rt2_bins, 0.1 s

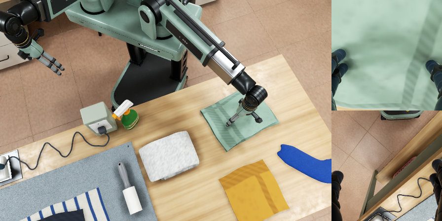R 440 -170 1136, 0 0 -100, 0 100 0, 126, tips 0 -75 146, 12 74 147, -12 74 147. L 237 645 901, 0 0 -100, 86 -52 0, 118, tips 0 68 146, 12 -67 147, -12 -67 147. Camera 700 507 2008, -30 -16 -94, -41 91 -2

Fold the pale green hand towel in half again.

0 128 128 128 128 128 128 0 128 128 128 128 128 128 128 128 128 128 128 131 128 128 126 25 128 123 128 128 132 128 128 131 128
